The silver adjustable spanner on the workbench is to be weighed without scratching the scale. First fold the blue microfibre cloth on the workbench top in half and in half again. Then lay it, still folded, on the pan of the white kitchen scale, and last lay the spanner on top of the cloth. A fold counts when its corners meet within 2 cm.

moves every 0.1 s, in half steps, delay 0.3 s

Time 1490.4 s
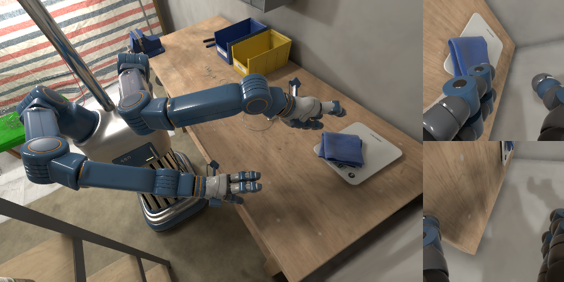C553 R504638306595532496532405499114t500429616i515571617m485570617e380595318 L558609346583555510553426460038t500554616i515493619m485493619e437593348

L515448528573516486500e498502499
L516442522580516486500e500498500
L514436512586518487500e498504499
L512434502593518490500e503506499
L512434490598518490500e500502500
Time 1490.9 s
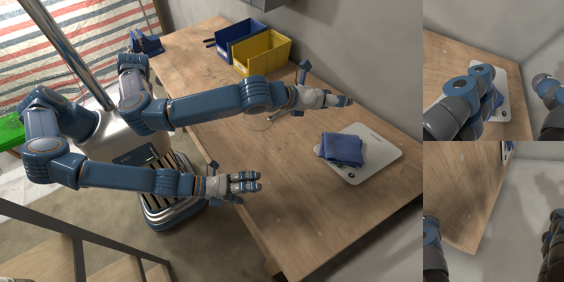C553 R504638306595532496532405499114t500429616i515571617m485570617e380595318 L563598353591533525538460416038t500554616i515493619m485493619e437592349

L509436478604520491500e498504499
L507440465607520493500e498504499
L506448454612518493500e500504500
L505460444614518494500
L503474438617518496500
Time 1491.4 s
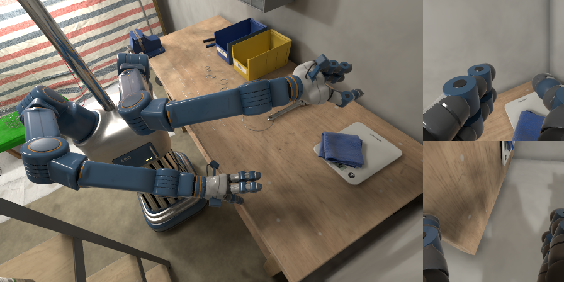C553 R504638306595532496532405499114t500429616i515571617m485570617e380595318 L566580351597500523520543412038t500554616i515493619m485493619e437592349

L499488434619518497500
L498504431619518497500
L495520432618520499500e503506499
L493534440618520499500e498508499
L493548449615518500500e500502500
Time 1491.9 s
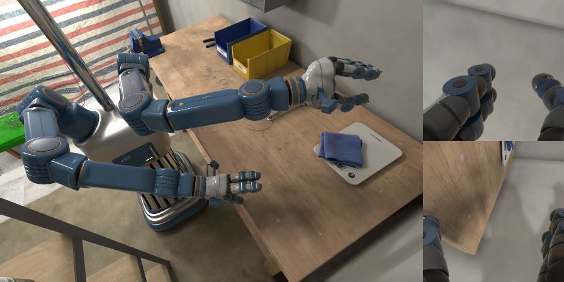C553 R504638306595532496532405499114t500429616i515571617m485570617e380595318 L567573334599486495514599497038t500554616i515493619m485493619e438593349

L492556460610518501500e502500501
L491562470605520503500
L491566484598520507500
L490566497592518510500
L489564508587516510500
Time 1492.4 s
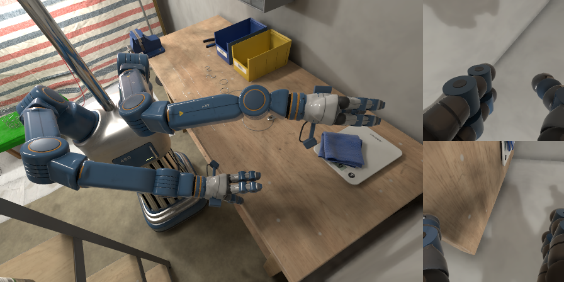C553 R504638306595532496532405499114t500429616i515571617m485570617e380595318 L565585319596506471522550584038t500554616i515493619m485493619e438594349

L488562519582516512500e505496503
L489556526575514512500e505496503
L489546533568512513500e507496504
L488542536561512512500e504498502
L488534536554510513500e508498502
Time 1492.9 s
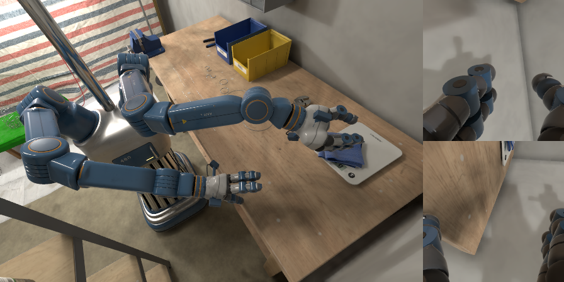C553 R504638306595532496532405499114t500429616i515571617m485570617e380595318 L562603321589539475537475590038t500554616i515493619m485493619e439594349

L489526535548506512500e508500502
L491520534540506510500e504500502
L491516529533504511500e501500503
L491512525525502509500e506500501
L495506518518502505500e502500501
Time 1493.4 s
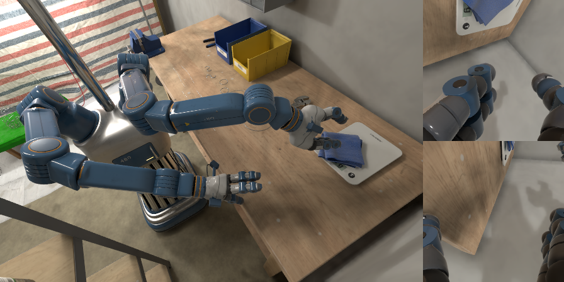C553 R504638306595532496532405499114t500429616i515571617m485570617e380595318 L559613330582557493549439562038t500554616i515493619m485493619e440594350

L497502510510502503500
hold
hold
hold
hold
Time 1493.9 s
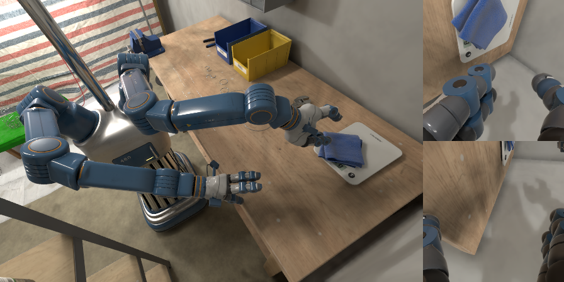C553 R504638306595532496532405499114t500429616i515571617m485570617e380595318 L558615334578562501554431549038t500554616i515493619m485493619e441594350

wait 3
L503518499500498500500
L505540498497494501500
L508554497495492502500
L508556497494492503500
L508558497494492503500
L508558497495492504500
